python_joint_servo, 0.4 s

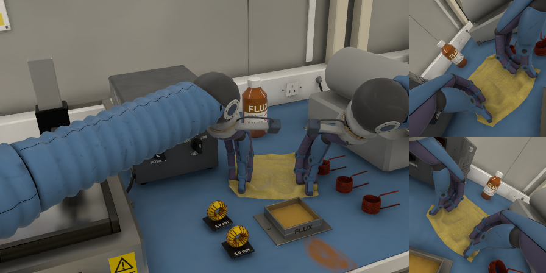R joints 102 47 -99 117 -130 68 -82, 742 -123 16, 8 26 -96, 97 -22 2, 23, tips 15 21 144, 23 59 142, 6 60 142, -10 60 137. L joints 95 31 -87 96 70 -60 38, 804 -11 16, -8 -5 -100, -84 54 4, 25, tips 15 -20 144, 23 -61 142, 6 -60 142, -11 -60 138. Torso joints 228. Camera 144 291 463, 86 -29 -43, -35 -94 -5
right.servo_j([1.781, 0.823, -1.720, 2.043, -2.272, 1.183, -1.430])
right.gripper.move(0.023)
right.move_thumb(0.015, 0.021, 0.144)
right.move_index(0.023, 0.059, 0.142)
right.move_middle(0.006, 0.060, 0.142)
right.move_ring(-0.010, 0.060, 0.137)
left.servo_j([1.653, 0.544, -1.520, 1.680, 1.217, -1.041, 0.665])
left.gripper.move(0.025)
left.move_thumb(0.015, -0.020, 0.144)
left.move_index(0.023, -0.061, 0.142)
left.move_middle(0.006, -0.060, 0.142)
left.move_ring(-0.011, -0.060, 0.138)
torso.move(0.228)

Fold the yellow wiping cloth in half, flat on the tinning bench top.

right.servo_j([1.778, 0.817, -1.722, 2.048, -2.285, 1.190, -1.419])
right.gripper.move(0.010)
right.move_thumb(0.014, 0.029, 0.144)
right.move_index(0.023, 0.051, 0.142)
right.move_middle(0.006, 0.054, 0.143)
right.move_ring(-0.010, 0.053, 0.137)
left.servo_j([1.650, 0.545, -1.523, 1.685, 1.214, -1.042, 0.668])
left.gripper.move(0.013)
left.move_thumb(0.015, -0.027, 0.144)
left.move_index(0.023, -0.054, 0.143)
left.move_middle(0.006, -0.053, 0.143)
left.move_ring(-0.011, -0.051, 0.138)
